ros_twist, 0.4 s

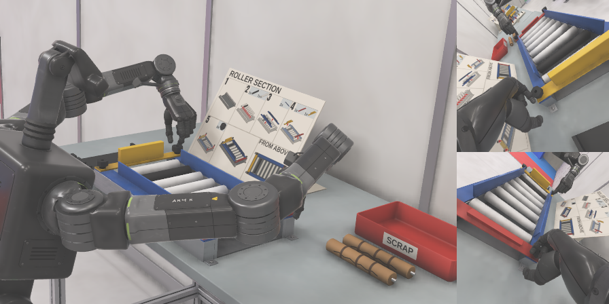R 606 -244 900, -1 1 -100, 4 100 1, 22, tips 15 18 124, 17 67 124, 6 44 74, -10 41 66, -21 39 60. L 644 286 901, 1 0 -100, -2 100 0, 19, tips 15 -19 125, 16 -62 123, 6 -43 74, -10 -40 66, -21 -39 60. Base. Camera -509 -1389 1598, 59 73 -33, 79 -61 6

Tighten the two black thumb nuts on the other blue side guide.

right_twist: {linear: {x: 0.038, y: 0.052, z: 0.000}, angular: {x: 0.00, y: 0.00, z: 0.00}}
right_gripper: {position: 0.028}
right_thumb: {thumb_x: 0.000, thumb_y: 0.000, thumb_z: 0.000}
right_index: {index_x: -0.003, index_y: 0.003, index_z: 0.001}
right_middle: {middle_x: 0.000, middle_y: 0.000, middle_z: 0.000}
right_ring: {ring_x: 0.000, ring_y: 0.000, ring_z: 0.000}
right_little: {little_x: 0.000, little_y: 0.000, little_z: 0.000}
left_twist: {linear: {x: -0.008, y: -0.055, z: 0.003}, angular: {x: 0.00, y: 0.00, z: 0.00}}
left_gripper: {position: 0.030}
left_thumb: {thumb_x: 0.000, thumb_y: 0.000, thumb_z: 0.000}
left_index: {index_x: 0.000, index_y: -0.018, index_z: 0.000}
left_middle: {middle_x: 0.000, middle_y: 0.000, middle_z: 0.000}
left_ring: {ring_x: 0.000, ring_y: 0.000, ring_z: 0.000}
left_little: {little_x: 0.000, little_y: 0.000, little_z: 0.000}
cmd_vel: {linear: {x: 0.000, y: 0.000}, angular: {z: 0.000}}
